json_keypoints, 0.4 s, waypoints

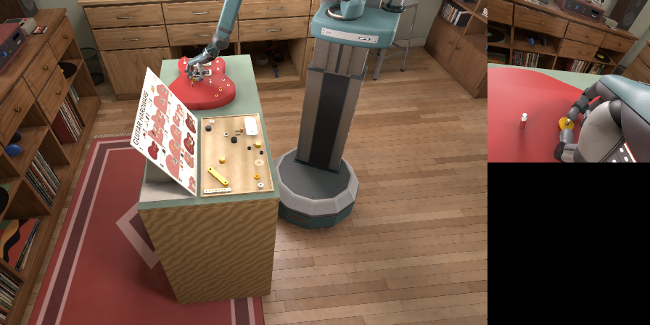R 261 -598 903, 33 -5 -94, -14 -99 1, 6, tips 15 32 106, 18 62 108, 6 44 64. Base. Camera 1381 177 1728, -63 -30 -72, -41 91 -2
{"arm": {"points": [221.3, -592.0, 1016.0, 262.5, -585.5, 902.7, 259.0, -611.0, 902.9], "thumb": [15.0, 31.9, 106.2], "index": [17.8, 61.7, 108.2], "middle": [6.5, 43.7, 63.8]}, "base": [0.0, 0.0, 0.000]}

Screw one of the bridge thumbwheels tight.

{"arm": {"points": [215.8, -588.2, 1011.8, 263.4, -585.0, 901.0, 258.5, -609.9, 901.0], "thumb": [15.1, 31.0, 106.1], "index": [17.8, 62.8, 108.2], "middle": [6.5, 44.7, 62.8]}}
